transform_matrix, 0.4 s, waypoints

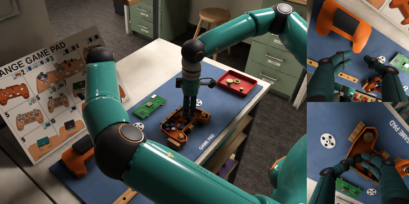R 513 -114 49, 0 -1 -100, -62 78 -1, 16, tips 0 -17 145, 12 16 146, -12 16 147. L 620 146 102, 0 0 -100, 42 -91 0, 27, tips 0 23 146, 12 -21 147, -12 -22 147. Base. Camera 147 525 720, 47 -58 -66, -78 -63 0
right matrix: -0.783 -0.623 0.003 0.513 -0.623 0.783 -0.006 -0.114 0.001 -0.006 -1.000 0.049; gripper: 0.016; thumb: 0.000 -0.017 0.145; index: 0.012 0.016 0.146; middle: -0.012 0.016 0.147
left matrix: 0.907 0.421 -0.001 0.620 0.421 -0.907 -0.004 0.146 -0.003 0.003 -1.000 0.102; gripper: 0.027; thumb: 0.000 0.023 0.146; index: 0.012 -0.021 0.147; middle: -0.012 -0.022 0.147
base: 0.000 0.000 0.000

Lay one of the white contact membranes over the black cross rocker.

right matrix: -0.774 -0.634 -0.004 0.514 -0.634 0.774 -0.003 -0.122 0.004 0.000 -1.000 0.082; middle: -0.012 0.015 0.147
left middle: -0.012 -0.022 0.146
